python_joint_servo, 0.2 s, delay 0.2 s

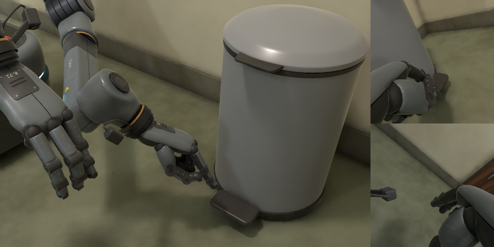R joints 51 44 -44 97 -142 78 -128, 602 -70 277, 0 0 -100, 100 0 0, 96, tips 17 -13 122, 29 106 123, 6 107 125, -18 107 121. L joints 30 12 -42 67 -14 -71 105, 672 124 107, 26 -12 -96, -64 -76 -7, 0, tips 36 -77 94, 29 -106 123, 6 -40 64, -13 -38 59. Torso joints 5. Camera 989 -277 630, -49 64 -59, 79 61 1
right.servo_j([0.887, 0.767, -0.776, 1.693, -2.478, 1.366, -2.238])
right.gripper.move(0.096)
right.move_thumb(0.017, -0.013, 0.122)
right.move_index(0.029, 0.106, 0.123)
right.move_middle(0.006, 0.107, 0.125)
right.move_ring(-0.018, 0.107, 0.121)
left.servo_j([0.525, 0.216, -0.728, 1.170, -0.251, -1.239, 1.833])
left.gripper.move(0.000)
left.move_thumb(0.036, -0.077, 0.094)
left.move_index(0.029, -0.106, 0.123)
left.move_middle(0.006, -0.040, 0.064)
left.move_ring(-0.013, -0.038, 0.059)
torso.move(0.005)

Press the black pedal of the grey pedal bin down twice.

left.servo_j([0.545, 0.211, -0.732, 1.053, -0.250, -1.141, 1.860])
left.move_thumb(0.035, -0.077, 0.094)
left.move_index(0.029, -0.110, 0.121)
left.move_middle(0.006, -0.040, 0.065)
